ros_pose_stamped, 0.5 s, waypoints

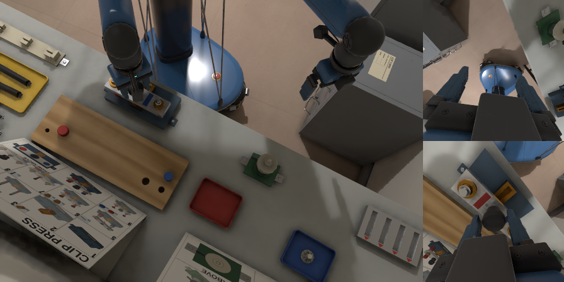R 355 -257 118, 0 0 -100, -13 99 0, 52. L 553 186 203, 0 0 -100, 0 -100 0, 94. Base. Camera 812 -277 1011, -26 17 -95, 36 93 7
right_pose: {position: {x: 0.3550, y: -0.2566, z: 0.1181}, orientation: {x: -0.067, y: 0.998, z: -0.001, w: 0.001}}
right_gripper: {position: 0.0515}
left_pose: {position: {x: 0.5534, y: 0.1864, z: 0.2033}, orientation: {x: -1.000, y: 0.000, z: 0.000, w: 0.000}}
left_gripper: {position: 0.0940}
base: {forward: 0.0000, left: 0.0000, turn_left: 0.000}

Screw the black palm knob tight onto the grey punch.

right_pose: {position: {x: 0.3552, y: -0.2566, z: 0.1180}, orientation: {x: -0.535, y: 0.845, z: -0.001, w: 0.001}}
right_gripper: {position: 0.0517}
left_pose: {position: {x: 0.5524, y: 0.1861, z: 0.2041}, orientation: {x: -1.000, y: 0.000, z: 0.000, w: 0.000}}
base: {forward: -0.0003, left: -0.0002, turn_left: 0.000}
